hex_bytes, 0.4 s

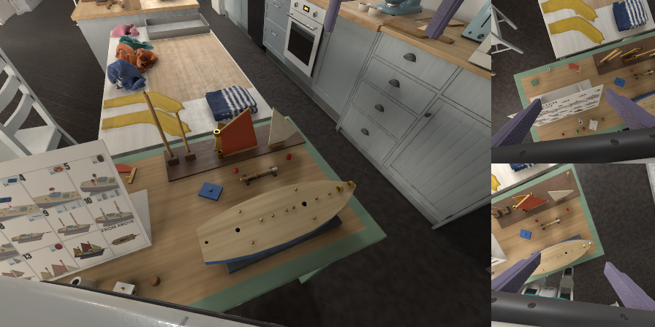R 190 94 329, 0 100 0, 99 0 -16, 128. L -441 64 276, 1 97 24, 98 -6 19, 128. Base. Head 9 51. Camera 568, 0 77 63, 100 0 0

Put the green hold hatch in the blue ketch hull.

8008008008008008000007BF3AA8997878CD5D0000800800800800800
